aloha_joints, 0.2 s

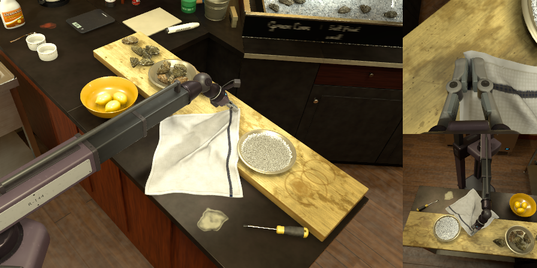R joints 42 171 184 -34 -56 -129, 683 -704 69, 9 -72 -69, -99 -13 0, 3. Torso joints 704. Camera -454 -525 1093, 69 -3 -72, 2 -100 6
[0.742, 0.171, 0.184, -0.597, -0.984, -2.254, 0.05, 0.704]

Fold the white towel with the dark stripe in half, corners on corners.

[0.743, 0.171, 0.184, -0.591, -0.987, -2.258, 0.08, 0.732]
